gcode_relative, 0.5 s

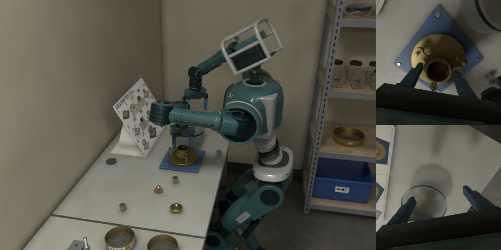R 369 -235 140, 0 0 -100, -75 -66 0, 110. L 341 66 73, -1 0 -100, -81 -58 1, 71. Base. Camera -175 1576 989, 28 -85 -45, -95 -30 -1

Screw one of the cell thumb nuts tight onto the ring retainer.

T2 G91 G1 X16.1 Y64.0 Z39.9 A0.0 B-0.1 C20.3 S46.7
